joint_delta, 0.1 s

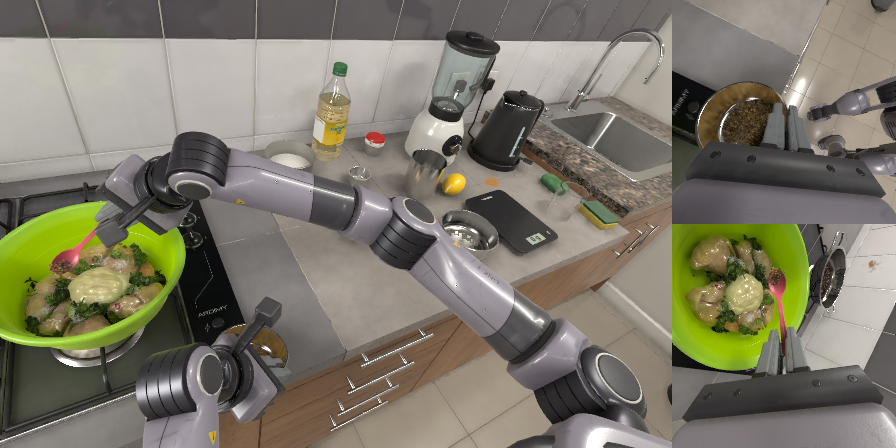R joints 99 27 -77 54 -115 68 -73, 721 -255 215, 72 1 -69, 68 19 71, 11. L joints 77 -17 -55 51 -94 89 -56, 429 -189 86, -28 -54 -80, -88 48 -2, 8. Torso joints 301. Camera 357 43 624, 11 -73 -68, -94 -30 17

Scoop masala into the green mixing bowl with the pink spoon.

R504503474532455474477489 L500501500502500500500492
